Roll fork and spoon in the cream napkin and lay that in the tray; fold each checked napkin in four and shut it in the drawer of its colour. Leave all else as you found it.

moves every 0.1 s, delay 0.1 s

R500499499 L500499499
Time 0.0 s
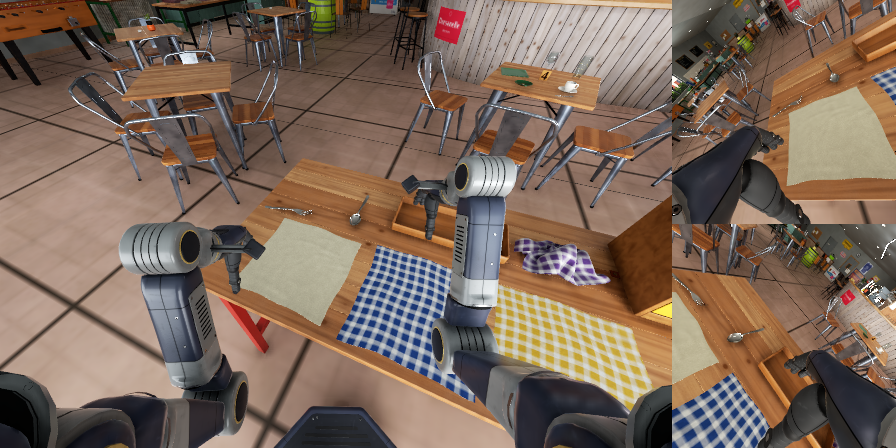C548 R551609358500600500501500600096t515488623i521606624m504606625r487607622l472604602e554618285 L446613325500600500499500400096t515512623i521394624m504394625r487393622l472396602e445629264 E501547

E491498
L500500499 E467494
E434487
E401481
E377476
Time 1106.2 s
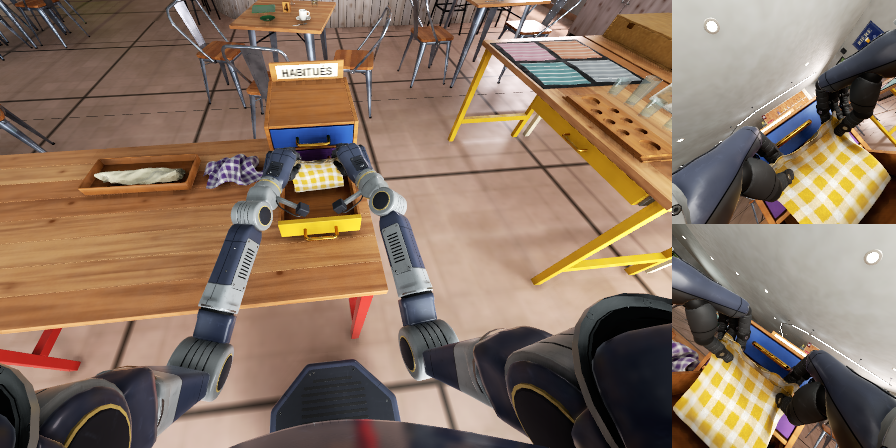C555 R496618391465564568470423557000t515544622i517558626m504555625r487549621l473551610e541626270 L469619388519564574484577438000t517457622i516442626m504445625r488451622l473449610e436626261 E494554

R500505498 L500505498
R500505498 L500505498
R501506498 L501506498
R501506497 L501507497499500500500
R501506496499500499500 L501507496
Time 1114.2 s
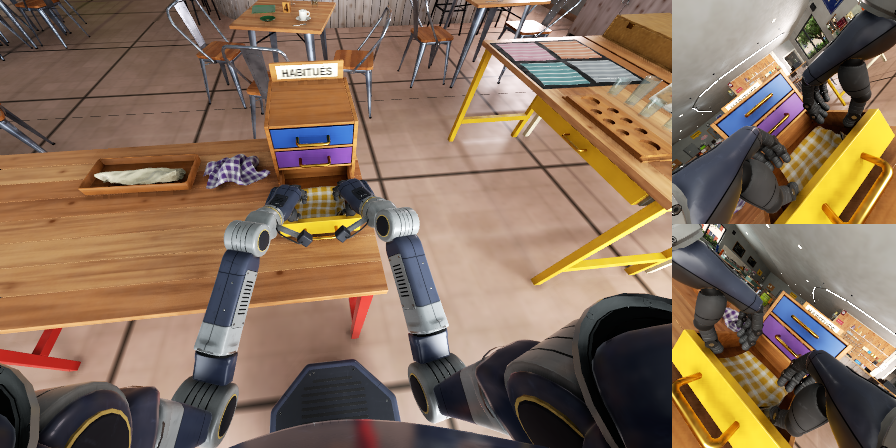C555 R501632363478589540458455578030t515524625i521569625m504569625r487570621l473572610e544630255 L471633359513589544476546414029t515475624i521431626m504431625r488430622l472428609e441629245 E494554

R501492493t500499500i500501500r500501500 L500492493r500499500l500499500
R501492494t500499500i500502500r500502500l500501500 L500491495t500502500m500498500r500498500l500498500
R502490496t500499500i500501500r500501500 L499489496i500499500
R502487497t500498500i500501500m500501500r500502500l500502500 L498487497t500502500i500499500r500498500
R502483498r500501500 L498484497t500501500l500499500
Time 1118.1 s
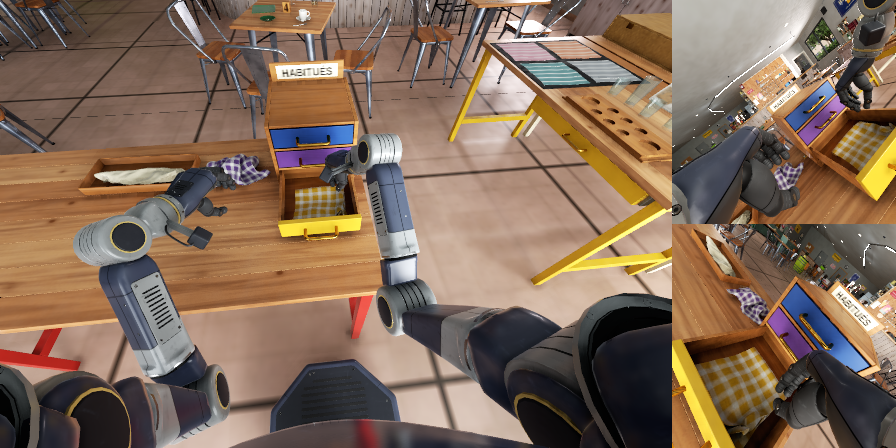C555 R496625374497600505446494584006t515538623i521558625m504560625r487558622l472560610e530616288 L433603343512587548479550416040t515481624i521426626m504426625r487425622l472424609e437629249 E494554

R496506504497498498500r500495500l500494500 L495498497
R497504503498499499500t499497502i500498501m500496501r500495500 L500499498501500500500
R499502501t500503500i500496500m500495500r500496500 L501499499
Rt500503500i500498500m500499500
R501500499500500500500t501511497i500495498m500497499
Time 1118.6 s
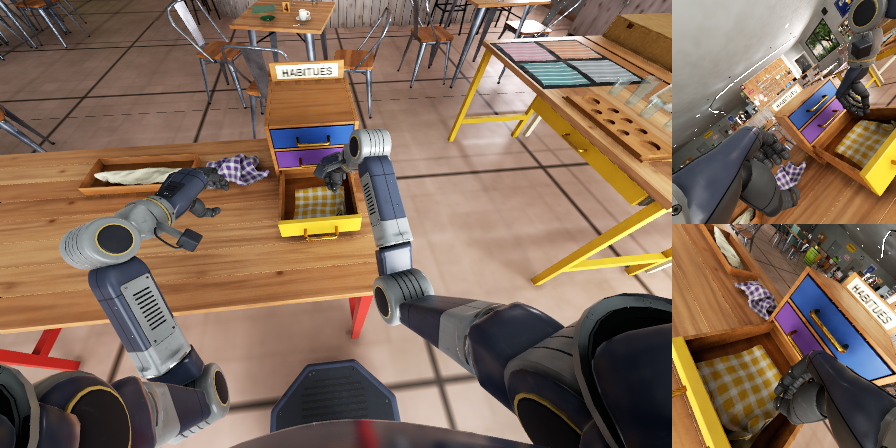C555 R494628376500600500444500583000t515541624i521553626m504553626r487552622l472553610e529614290 L431602342512586549479550416040t515481624i521426626m504426625r487425622l472424609e437629249 E494554

Rt502521491i499489495m500495497
Rt504530485i499483493m501492496
R501504498500497500500i499483492m501493496
R501510496500494500500
R501515494500493500500
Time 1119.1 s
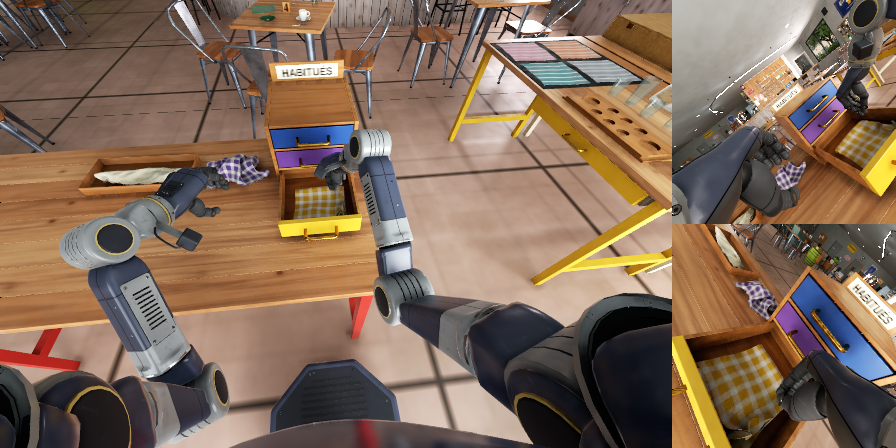C555 R494630375500600500441500581000t513546623i516554626m504551624r487551622l472553610e530615290 L431602342512586549479550416040t515481624i521426626m504426625r487425622l472424609e437629249 E494554

R501517493500492500500
R502518494500491500500
R503517494500492501500
R503514493500494501500
R503511492500496500500
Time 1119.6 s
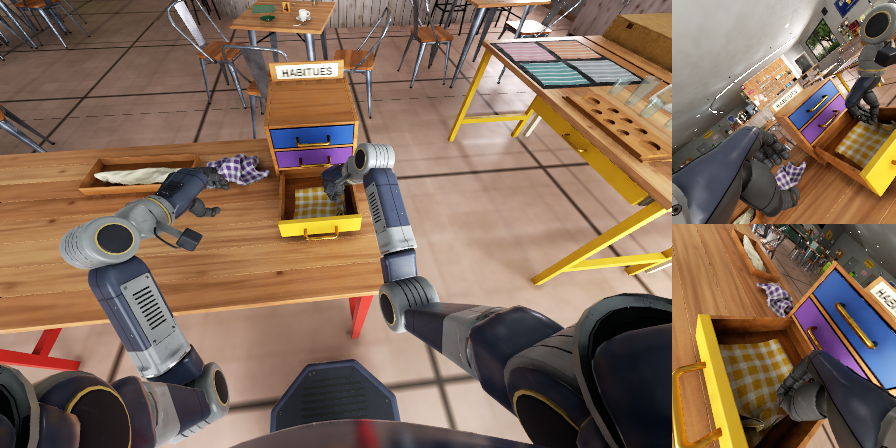C555 R495639372500600500430500571000t513546623i516554625m504551624r487551622l472553610e532618286 L431602342512586549479550416040t515481624i521426626m504426625r487425622l472424609e437629249 E494554

R504508492
R505505493501499500500
R506503493
R507502492
R508503492
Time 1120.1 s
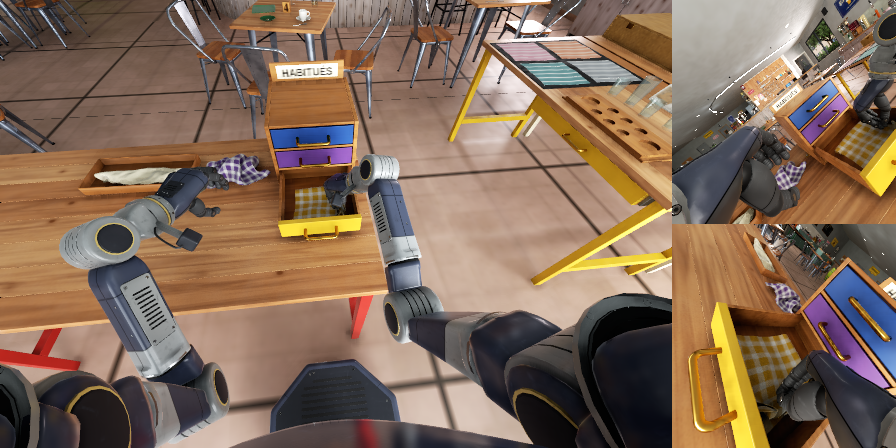C555 R497643369500600501428500569000t513546623i517554625m504551624r487551622l472553610e534620282 L431602342512586549479550416040t515481624i521426626m504426625r487425622l472424609e437629249 E494554

R508502493
R508502494r500496500l500496500
R507503494
R506504495
R504505496
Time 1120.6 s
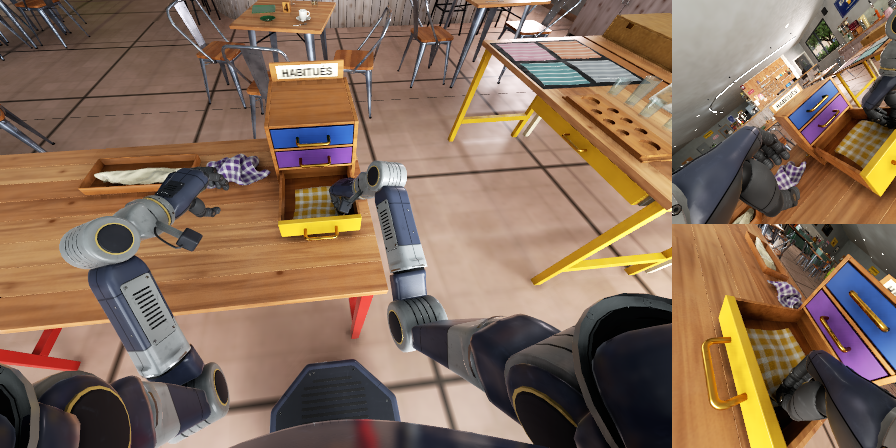C555 R501644366500600500428500569000t513546623i517554625m504551624r487547622l472550610e536622279 L431602342512586549479550416040t515481624i521426626m504426625r487425622l472424609e437629249 E494554

R503504497
R503503498
hold
R501499499t506525487
R500495499t504518491i503486494m500496498r500502500l499502500
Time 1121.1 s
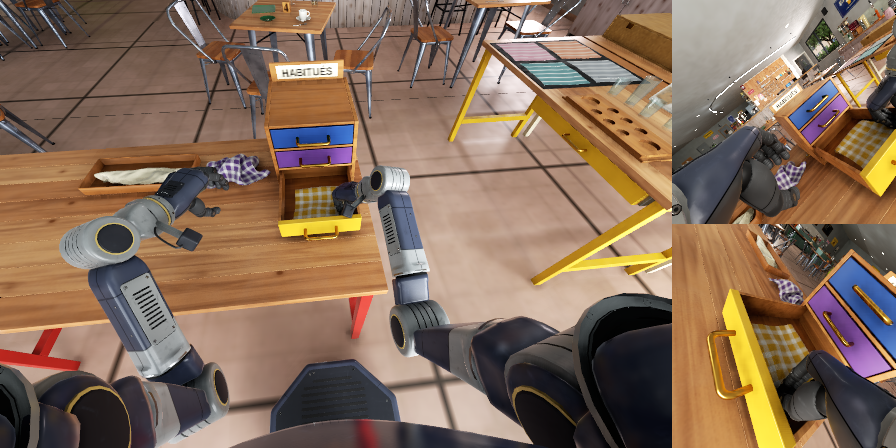C555 R502646365500600500428500569000t513546623i517554625m504551624r487547622l472549610e537623278 L431602342512586549479550416040t515481624i521426626m504426625r487425622l472424609e437629249 E494554

R499490500501502501500t503503498i503494498m500501500r500507500l499504500
R498484501501503502500t502492502i503502500m500505501r500508500l500509500
R498479501502504502500t501491502i501503500m500505501r500508500
R499475502502505502500t501491502i501504500m500505501r500506500
R499476502502505502500i500504500m500503500r500505500l500504500
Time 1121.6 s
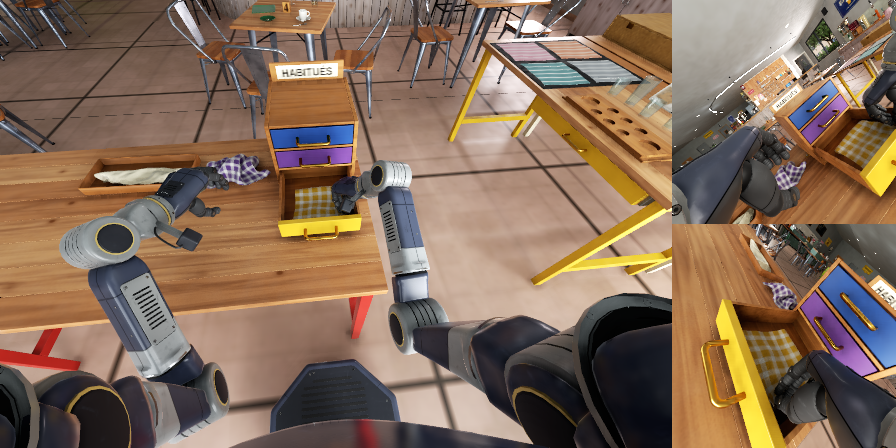C555 R501639366498600503431496573001t515539624i521555625m504556625r487556621l472558610e536622280 L431602342512586549479550416040t515481624i521426626m504426625r487425622l472424609e437629249 E494554

R499480501502504502500t500496500i500503500m500503500l500504500
R499484500
R500490500501501501500
hold
hold
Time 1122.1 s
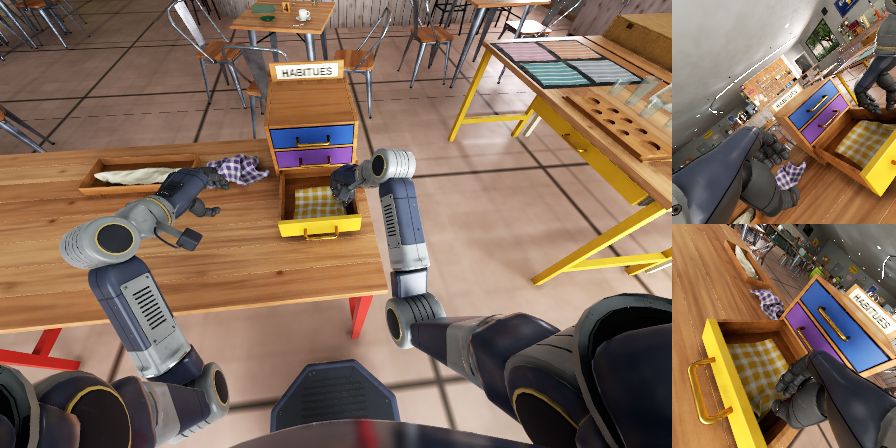C555 R501630367495600506435493576010t515534624i521559625m504560625r487560622l473562610e535621281 L431602342512586549479550416040t515481624i521426626m504426625r487425622l472424609e437629249 E494554

hold
hold
R500497496501501501500t500498500i500503500m500502500r500503500l500502500
R500493493503503502500t500496500i500504500m500504500r500504500l500503500
R500490491504504503500t500496500i500505500m500504500r500505500l500504500
R500490490505504504500t500497500m500503500
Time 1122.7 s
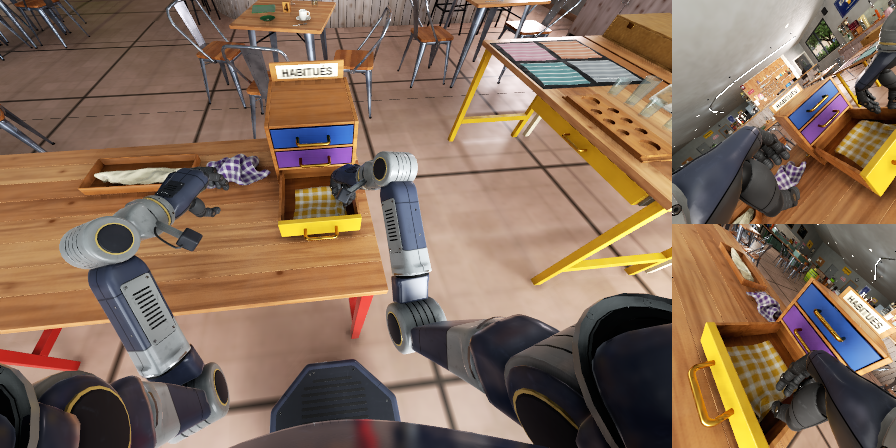C555 R501628364493599509438488578017t515531624i521563625m504563625r487563622l473565610e535622278 L431602342512586549479550416040t515481624i521426626m504426625r487425622l472424609e437629249 E494554

R499492489506504504500t500496500i500504500m500504500r500504500l500504500
R499495488506504504500
R499497487506505504500t500496500i500503500m500503500r500503500l500503500
R498499486507505505500t500497500i500503500m500503500r500503500l500503500
R497501484508505505500i500502500
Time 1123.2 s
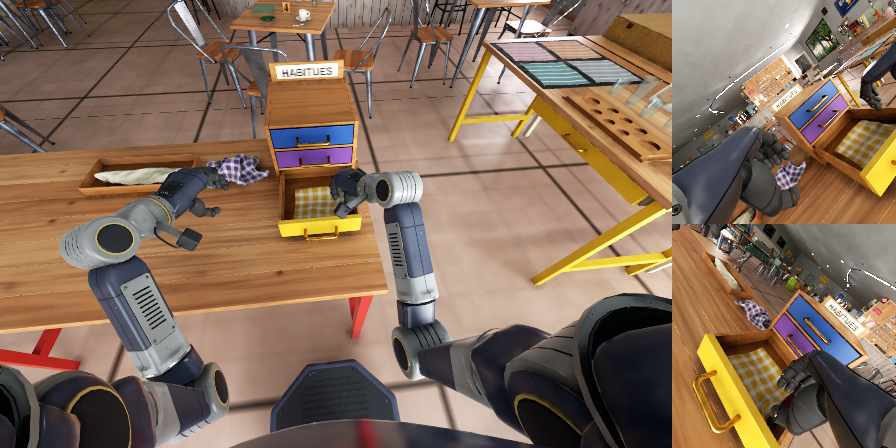C555 R499625359486597522447474581026t515526624i521568625m504568625r487568622l473570610e539627267 L431602342512586549479550416040t515481624i521426626m504426625r487425622l472424609e437629249 E494554

R497501483509506505500t500498500i500502500m500502500r500502500l500502500
R496501482510507506500
R496501480510507506500t500498500i500502500m500502500r500502500l500502500
R495502480510507505500m500501500
R494502481511507505500t500498500i500502500m500502500l500502500
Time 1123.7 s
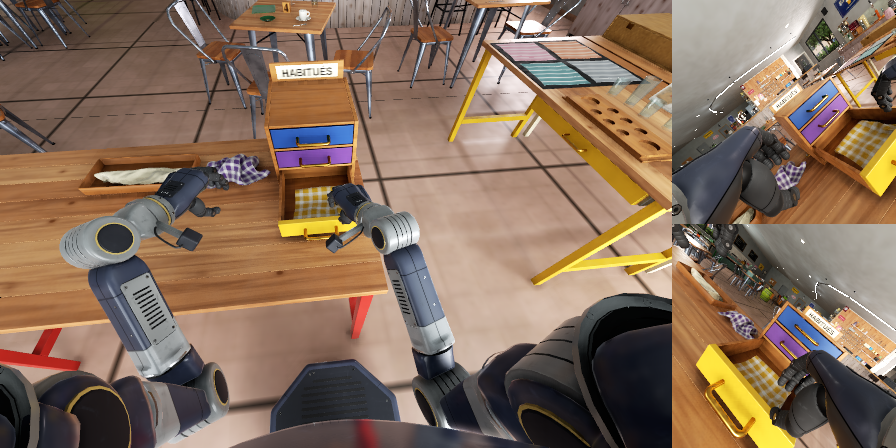C555 R497626350480589541461455580031t515524624i521570625m504570625r487571622l473573610e548630248 L431602342512586549479550416040t515481624i521426626m504426625r487425622l472424609e437629249 E494554

R494502481511507505500
R494502482510507505500t501498500i500502500m500502500r500502500l500502500
R493502484510507504500i500501500
R492503485510506503500
R492505486510506503500
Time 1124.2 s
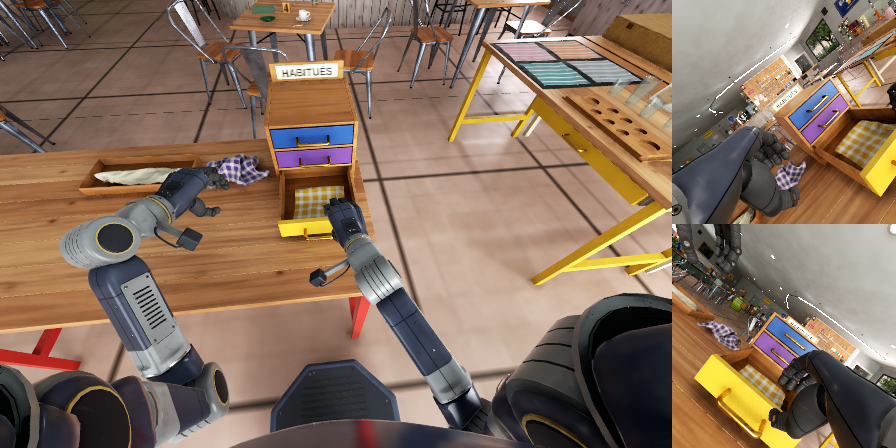C555 R493627342480578560475437573036t515522624i521572625m504572626r487573622l473575610e559628235 L431602342512586549479550416040t515481624i521426626m504426625r487425622l472424609e437629249 E494554

R492507488510507503500
R490510488510507502500
R489511488510508502500
R489512489511507503500
R489513489511507503500
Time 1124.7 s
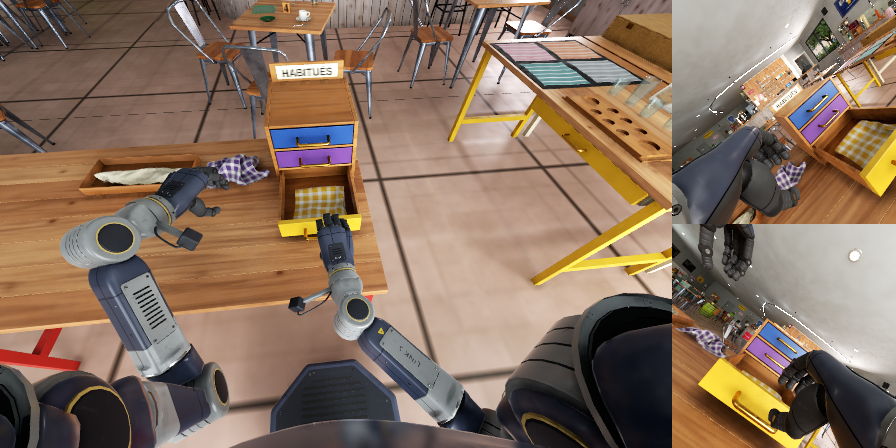C555 R488632336486564575487423563036t515522624i521572625m504573626r487573622l473575610e562627233 L431602342512586549479550416040t515481624i521426626m504426625r487425622l472424609e437629250 E494554

R489514490509506502500
R491513492508505501500
R494512494506504501500
R496510496504502501500
R498509500
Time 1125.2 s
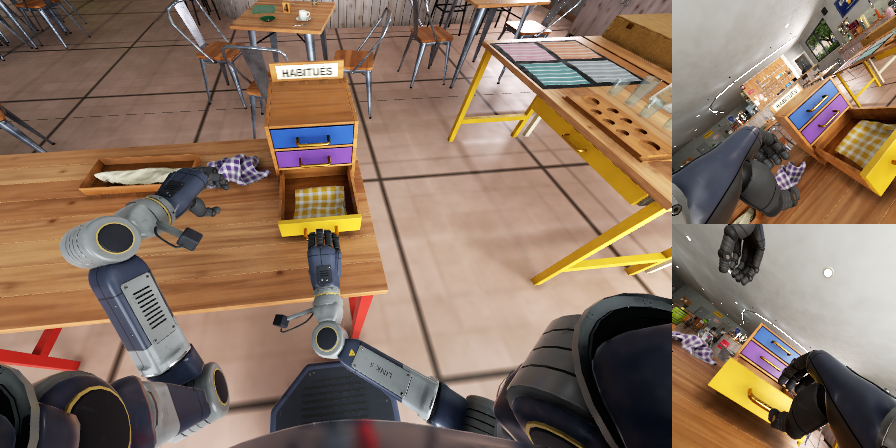C555 R484639333490553584494415553036t515522624i521572625m504573626r487573622l473575610e560628238 L431602342512586549479550416040t515481624i521426626m504426625r487425622l472424609e437629249 E494554

R500507503
R501506507
R500506509
R499506510
R500504510
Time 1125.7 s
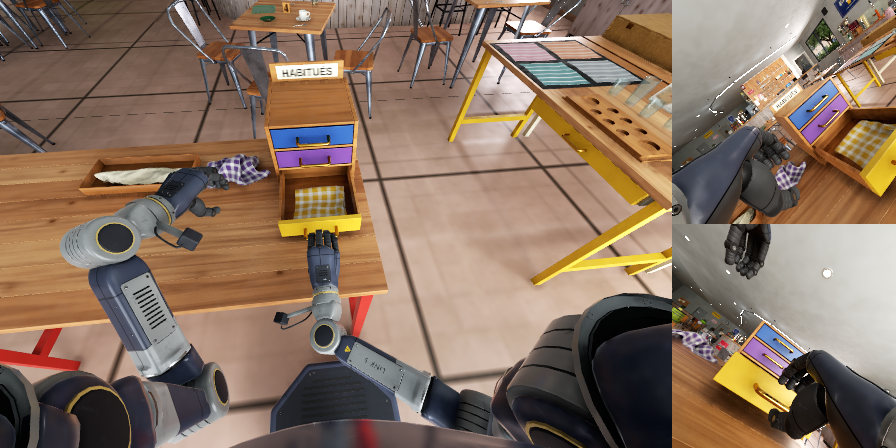C555 R483643337490553584494415552036t515522624i521572625m504573626r487573622l473575610e558629241 L431602342512586549479550416040t515481624i521426626m504426625r487425622l472424609e437629249 E494554

R500503509
R500502506
R500501503
R500500500
hold
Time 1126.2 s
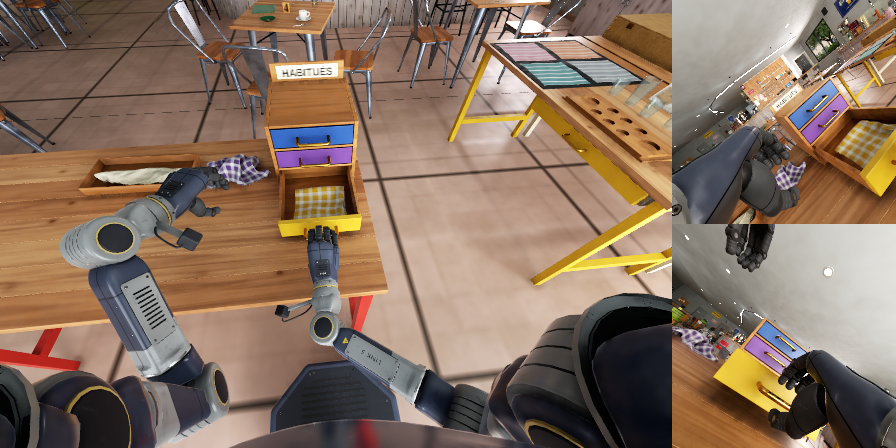C555 R483644340490553584494415553036t515522624i521572625m504573626r487573622l473575610e556629242 L431602342512586549479550416040t515481624i521426626m504426625r487425622l472424609e437629249 E494554

hold
R500501502r500499500
R500503504i500499500m500499500l500499500
R500504506
R500505507t500501500
R500504507
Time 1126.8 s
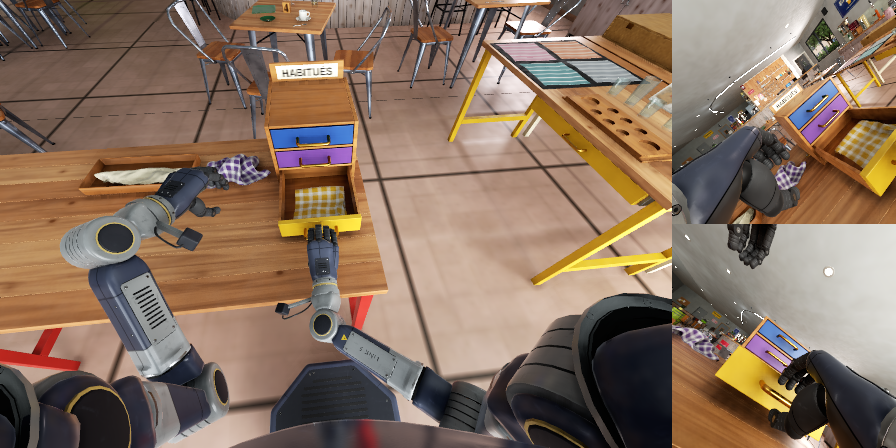C555 R482646342490553584494415553035t515522624i521571625m504572625r487572622l473574610e555630243 L431602342512586549479550416040t515481624i521426626m504426625r487425622l472424609e437629249 E494554

R500502505
hold
hold
R501500499t500504500i500496500m500495500r500496500l499497500
Rt500505500i500495500r500495500
Ri500495500m500495500r500495500l500496500
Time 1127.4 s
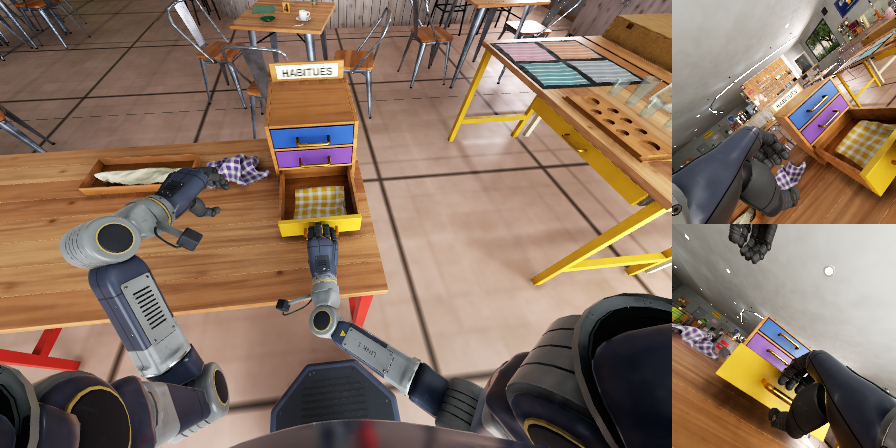C555 R482647344490553584494415553030t516524624i521569625m504569626r487570622l473573610e554630244 L431602342512586549479550416040t515481624i521426626m504426625r487425622l472424609e437629249 E494554

Rt500504499m500499499l500496500
Rt500511498i500494499m500497499r500494500l500492500
Rt499503500i500495500m500495500l500495500
Rt499501501i500495500m500496501r500495500l500495500
Rt500500501m500496500
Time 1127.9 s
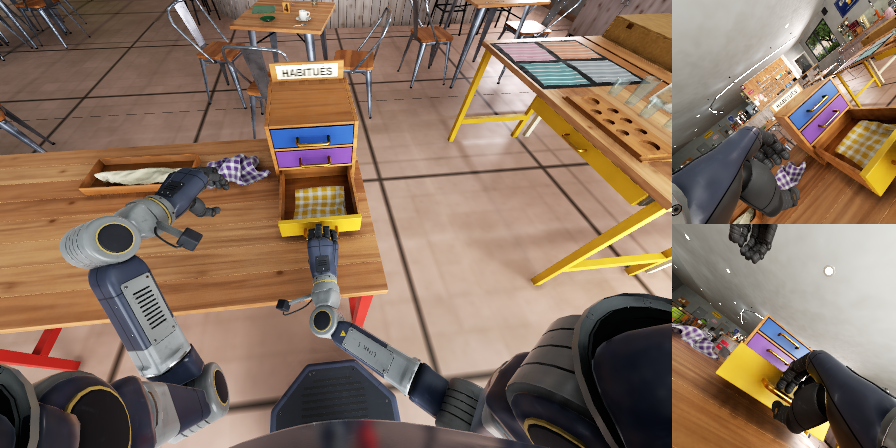C555 R482647344490553584494415553015t515533624i521562625m504563625r487563622l472565610e554630244 L431602342512586549479550416040t515481624i521426626m504426625r487425622l472424609e437629249 E494554

Rt501507498i500496499m500498499
Rt502518494i499491497m500495498
Rt500502500i500499500m500499500r500495500l500495500
Rt500508498i500496499m500498500r500494500
Rt502519492i500491496m500496498
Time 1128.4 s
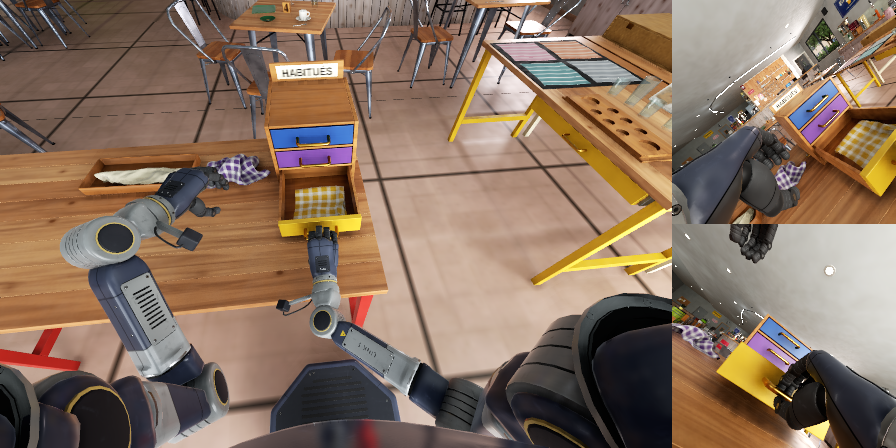C555 R482647344490553584494415553005t516538623i521556624m504559624r487559622l472560610e554630244 L431602342512586549479550416040t515481624i521426626m504426625r487425622l472424609e437629249 E494554

Rt504528486i499486494m500493497
Rr501494498
Rt503525487i499487494m500495498r501493497l500498500
Rt503524488r501493497l500497499
Rt503525488i500487495m500495499 L501499498
Ri500487495l501497499
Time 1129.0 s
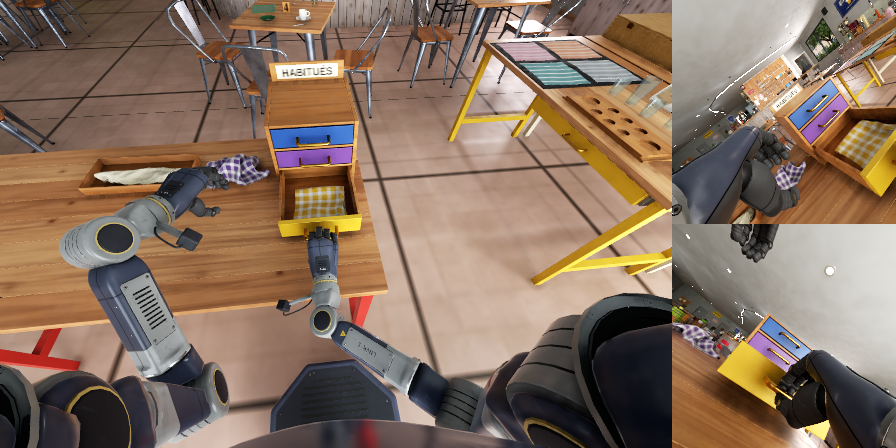C555 R482647344491553584494415553000t516541622i521552623m504553623r487555622l472557609e554630244 L431602342512587549479550416040t515481624i521426626m504426625r487425622l472424609e437629249 E494554

R500496500t503526487
R500496503i499487494
R499496507i499488495r501496498
R499496512t503527486i499489495
R499496514m501499499
R499496515
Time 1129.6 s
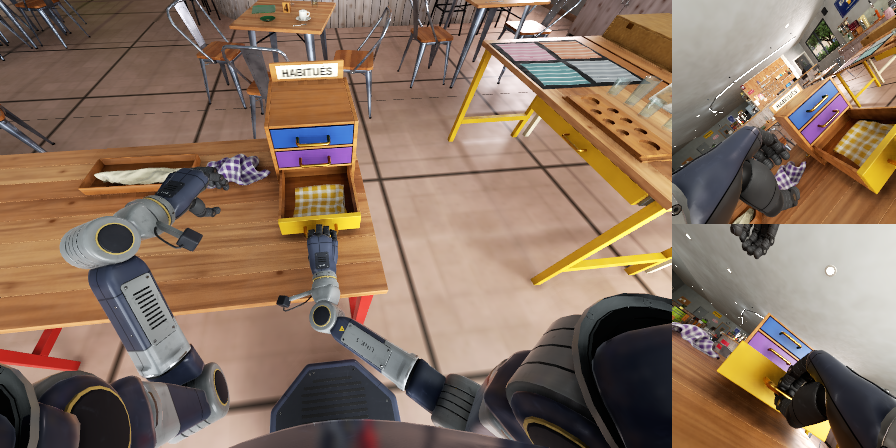C555 R482647348491553584494415553000t516541622i521550623m504551623r488553621l473556609e552630247 L431602342512586549479550416040t515481624i521426626m504426625r487425622l472424609e437629249 E494554

R499496516r500498499
R499497517
R498497519
R498497521
R498497523
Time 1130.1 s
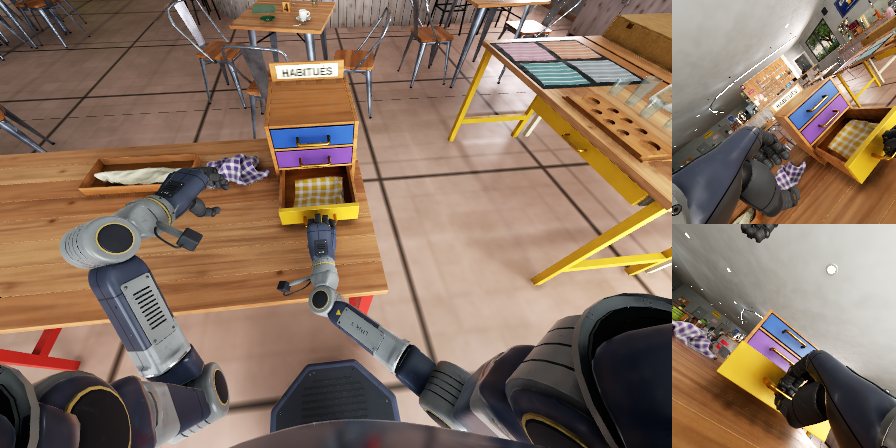C555 R481647358491553584494415552000t515541622i521550623m505551622r488553621l472556609e547630253 L431602342512586549479550416040t515481624i521426626m504426625r487425622l472424609e437629249 E494554

R498496525
R498496526t504527486
R497497526
R497497526
R498496525e486495518
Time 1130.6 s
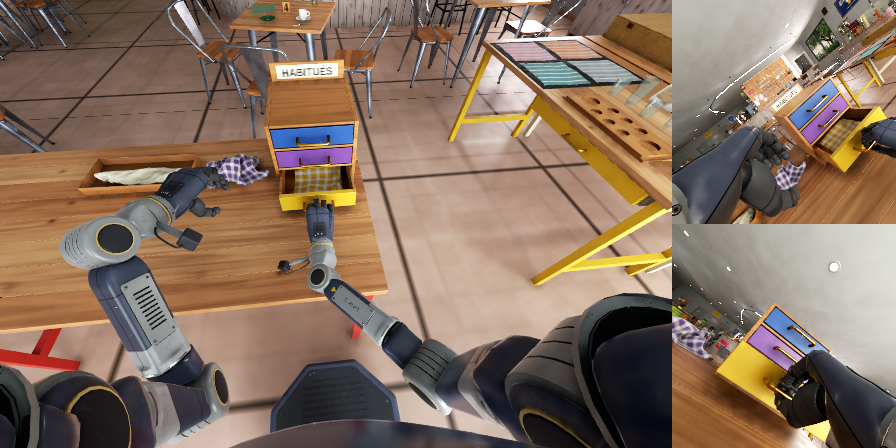C555 R479647372491553584494415552000t515541622i521550623m505551622r488553621l472556609e541628263 L431602342512586549479550416040t515481624i521426626m504426625r487425622l472424609e437629249 E494554

R498496525
R498496524
R498496522
R498496520
R499496517
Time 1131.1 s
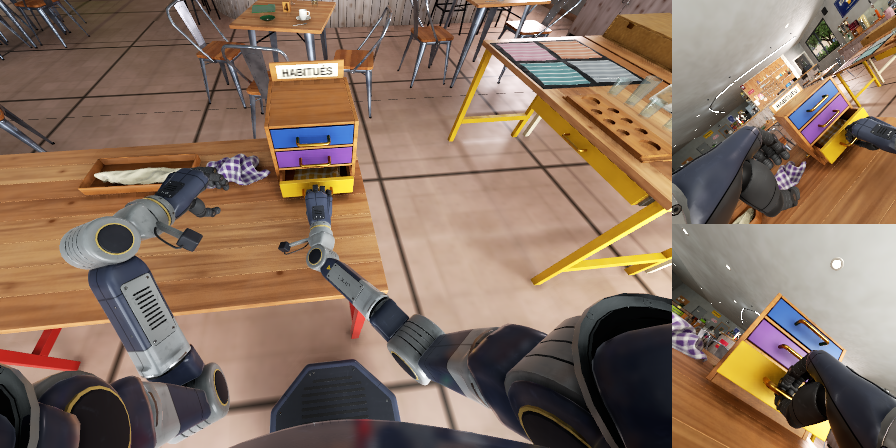C555 R477647386491553584494415552000t515541622i521550623m505551622r488553621l473556609e535624273 L431603342512586549479550416040t515481624i521426626m504426625r487425622l472424609e437629249 E494554

R499496514
R500496511
R500496510
R500496509
R500497508
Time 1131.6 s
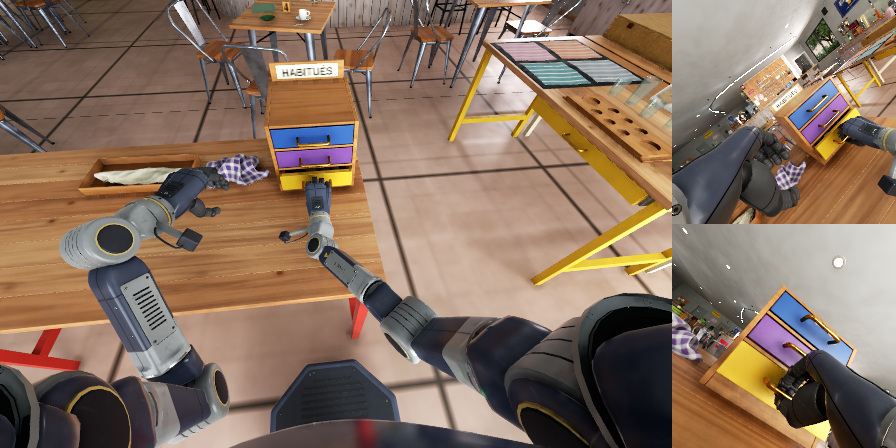C555 R477647393491553584494415552000t516541622i521550623m505551622r488553621l473556609e532621279 L431602342512586549479550416040t515481624i521426626m504426625r487425622l472424609e437629249 E494554

R500497506
R500497505m499500500
R500496504
R500496503
hold
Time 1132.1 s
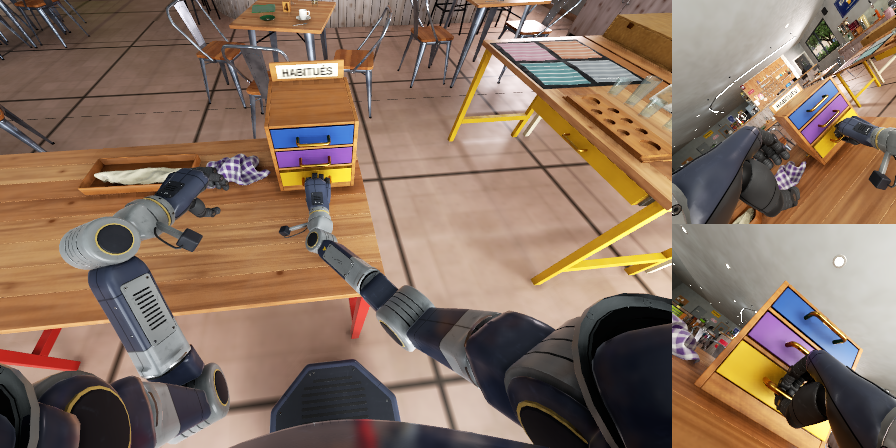C555 R476647397491553584494415552000t515541622i521550623m504551622r488553621l473556609e531619282 L431603342512586549479550416040t515481624i521426626m504426625r487425622l472424609e437629249 E494554

R501496500
Rl501498499
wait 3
R501496500
R501497501r500499500l500499500
R501497501
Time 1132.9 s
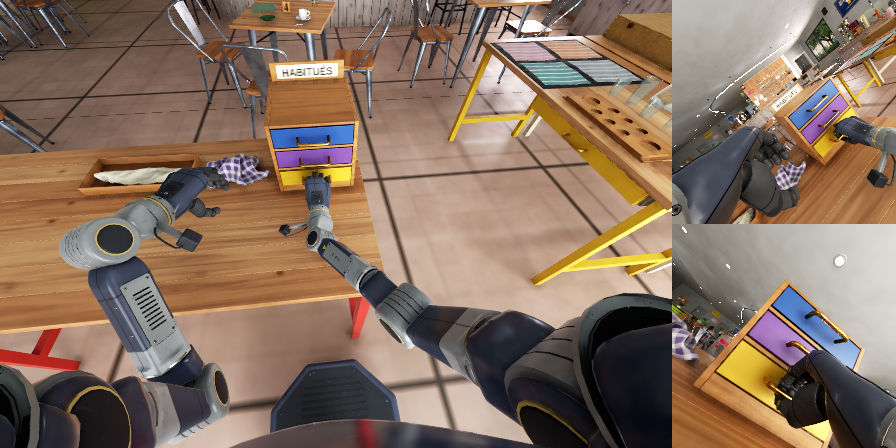C555 R476647398491553584494415552000t516541622i521550623m504551622r487553621l473556609e531619283 L431602342512586549479550416040t515481624i521426626m504426625r487425622l472424609e437629249 E494554

hold
R501496500t504528486i499489495m501499500r500498499l501498499
hold
hold
Rm500499500l500499500
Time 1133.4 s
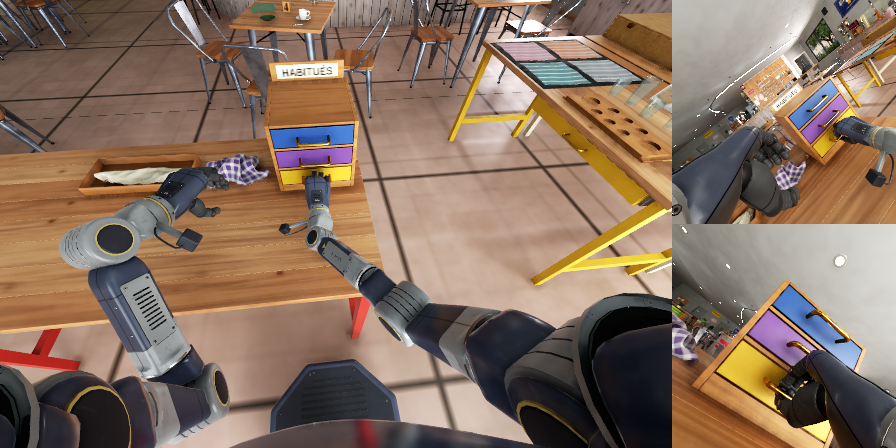C555 R476647398490553584494415552000t515541622i519550623m505551623r487553621l472556609e531618284 L431603342512586549479550416040t515481624i521426626m504426625r487425622l472424609e437629248 E494554

Ri500488495
Rt503522490i501491496
Rt501508498i501497499r500499500l500499500
Rt500499500i500501500m500501500r500501500l500501500
Rt500499500i499503500m500503500r500502500l500502500
Rt500501499
hold
Rt500501498i499504500m500504500r500504500l500504500
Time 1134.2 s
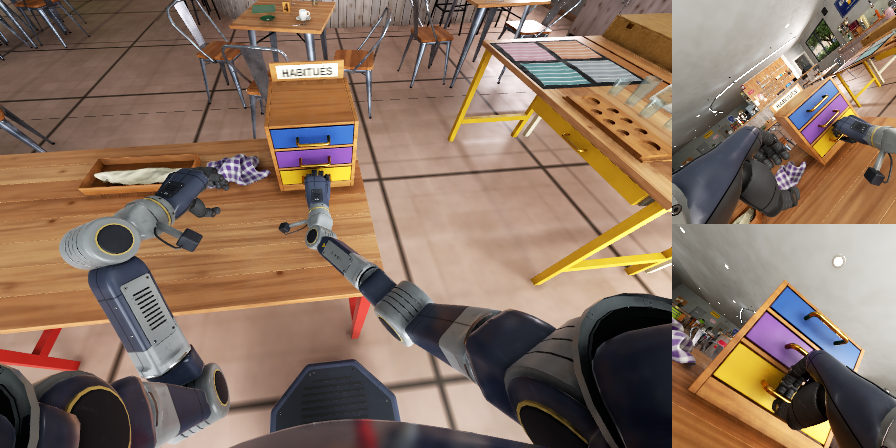C555 R476646399490552585494415552003t515535624i520553623m504553623r487555621l472558609e530618284 L431603342512586549479550416040t515481624i521426626m504426625r487425622l472424609e437629249 E494554

Rt500498499i500507501m500507501r500508500l500507500
Rt499496500i501508502m500508502r500508500l500507500
R501500497t499495501i502506502
Rt500493501i501507501m500507501r500506501l500505500
Ri501507500m500506501r500505501l500505500
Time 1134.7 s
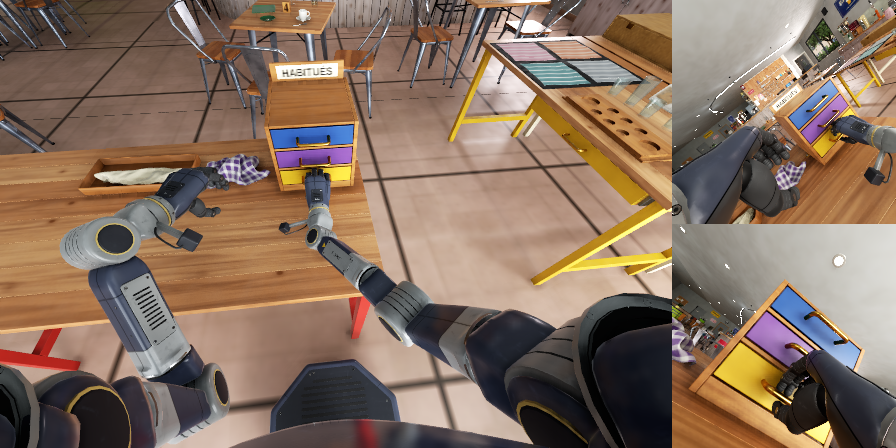C555 R476646398490553584494415552016t515531624i521561625m504562625r487563621l472565609e531619284 L431603342512586549479550416040t515481624i521426626m504426625r487425622l472424609e437629249 E494554

hold
hold
Rt500496500i500504500m500504500r500504500l500504500
R501498498t500495500i500505500m500505500r500505500l500505500
R501498497
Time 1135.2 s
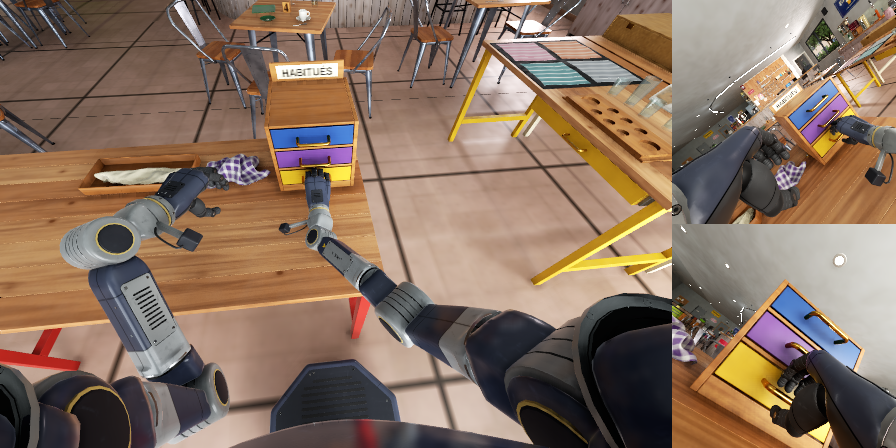C555 R476646398490553584494415553029t515525624i521569625m504569625r487569622l473572609e531619283 L431603342512586549479550416040t515481624i521426626m504426625r487425622l472424609e437629249 E494554

R501498496
R501496494
R502495491
R502494489
R502492487
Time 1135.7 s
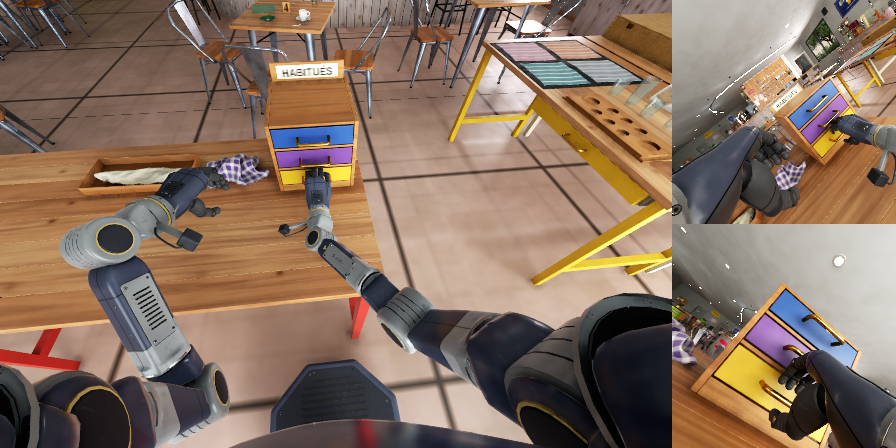C555 R477645395490553584494415553035t515522624i521572625m504572625r487572622l473575609e533621279 L431603342512586549479550416040t515481624i521426626m504426625r487425622l472424609e437629249 E494554

R502491486
R502490486
R502490486t500499501m500501500r500501500l500501500 Li500499500l500499500
R503490487499500500500
R505489487497500500500t500498500i500502500m500502500r500502500l500502500 L502499500500499500500t500501500m500499500r500499500
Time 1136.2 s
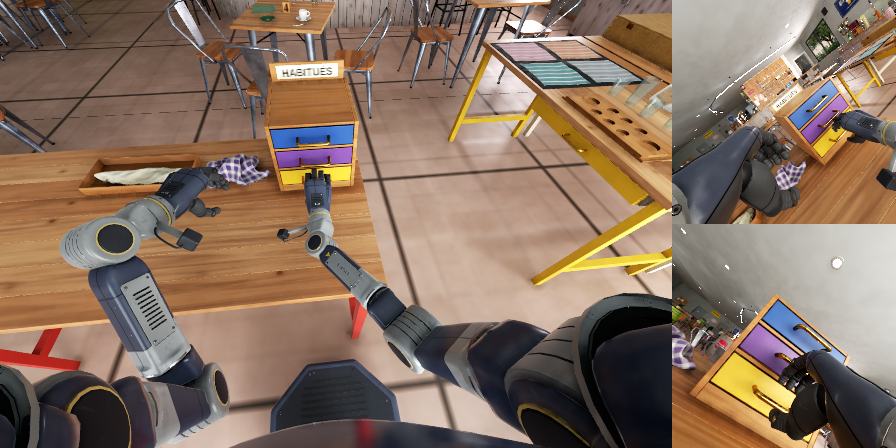C555 R477640388490553584494415553036t515521624i521572625m504573625r487573622l473575609e536625272 L431602342512586549479550416040t515481624i521426626m504426625r487425622l472423609e437629249 E494554

R506488488494501499500 L503500501499499500500
R508487488491501499500t500498500m500502500r500502500l500502500 L504500502499499500500i500499500l500499500
R509485488489500499500i500501500 L505501503
R511485488489500499500t500498500i500502500m500502500r500502500l500502500 L506501504500498500500t500501500m501499500r500499500
R512484489489500499500 L506501505499498500500
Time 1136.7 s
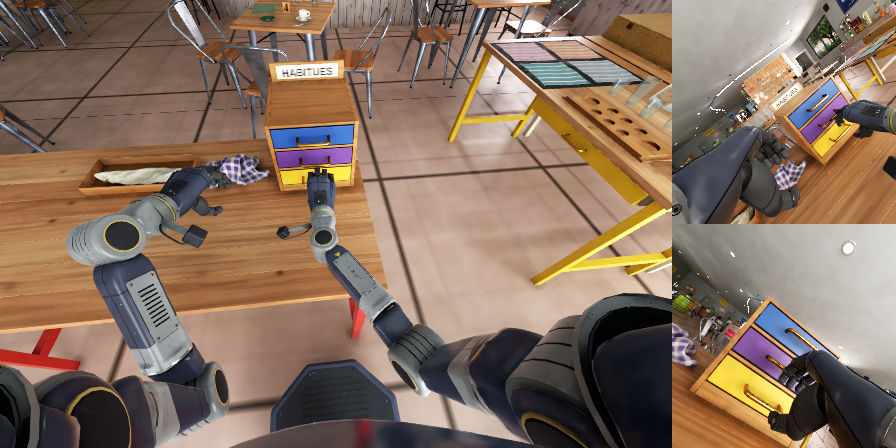C555 R481634382492565575493424565041t515519625i521575625m504575626r487575622l473577609e537627264 L432603344511587548481549415042t515482624i521425626m504425625r487424622l472422609e437629250 E494554

R513485490488500498500t500498500i500502500m500502500r501502500l500502500 L506501505499498501500i500499500m500499500l500499500
R512485489489499498500 L507501505499498501500
R513486489491499499500r500501500 L508502506499497500500t501501500m500499500r500499500
R515486489492500499500 L508502507499497500500
R517486490493499499500 L508501507499497500500t500501500i500499500l501499500
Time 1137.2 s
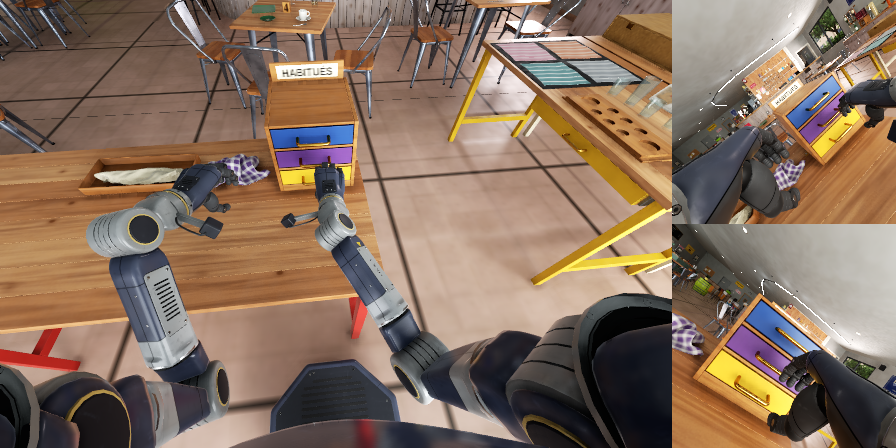C555 R488627376493579561491438578045t515517625i521577625m504577626r488577622l473580609e538628263 L436604347509588546485547413044t515483624i521424626m504423626r487423622l472421609e437628251 E494554

R519484490494498499500 L509501506499498500500t500501500
R522483490495497499500t500499500i500501500m500501500r500501500l500501500 L509502506499498501500t500501500m500499500r500499500l500499500
R524483490495496499500 L508502506499497501500
R526484491495496499500 L508502506499497500500t500501500i500499500r500499500l500499500
R527484491495496499500 L508502506499497500500
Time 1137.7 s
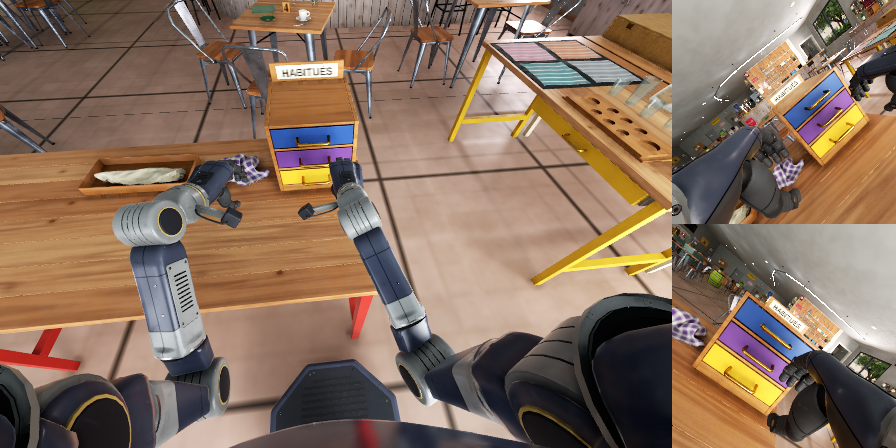C555 R499618371492585552486447584047t515516625i521578625m504578626r487578622l473580609e540628262 L440606351506589545489545411046t515484624i521423626m504422626r487422622l472420609e437628253 E494554

R527484492495496499500i500501500r500501500l500501500 L507501506t500501500m500499500r500499500l500499500
R526484492496496499500e498498506 L506501506499498500500
R524485492496496499500t500499500m500501500 L506502505499498500500t500501500i500499500r500499500l500499500
R521486493497496499500 L506501504499498500500
R520488494497496500500r500501500l500501500 L505501503t500501500m500499500r500499500l500499500
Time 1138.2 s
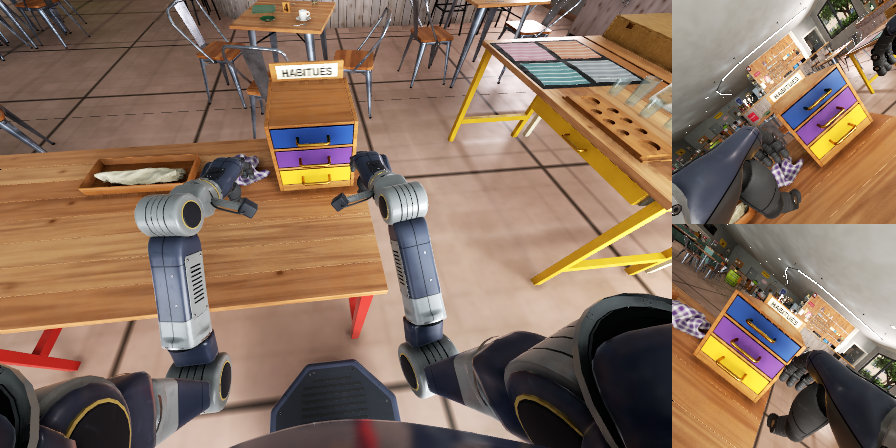C555 R513611366489589544478454586048t514515625i521578625m504579626r487579622l473581609e541628265 L443607355504590543493543410048t515485624i521422626m504421626r487421622l472419609e437627256 E494554

R516491495497497500500 L504501503499499500500t500501500
R512493496498498500500 L503500502
R506496497 L501499500500499500500
hold
hold
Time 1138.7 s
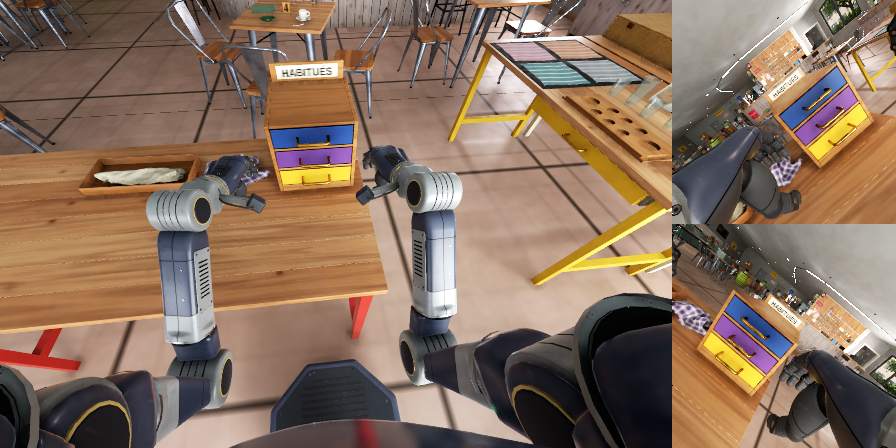C555 R519607364488590541475457587049t514515625i521578625m504579626r487580622l473582609e541627268 L444607356503591542494542409049t515485624i521421626m504420626r487420622l472418609e437627257 E494554

hold
hold
B502506500
B504516500
B507527500
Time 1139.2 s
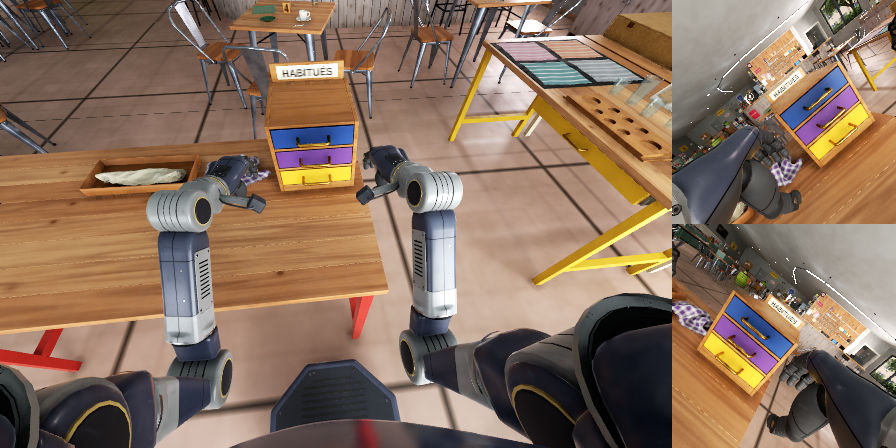C555 R518607364487590541475457587049t514515625i521578625m504579626r487580622l473582609e539627268 L444607356503591542494542410049t515485624i521421626m504420626r487420622l472418609e436627257 E494554

R495499500500500499500 L495501500 B510537500
B512546500
B514553500
B515558500
B516562500
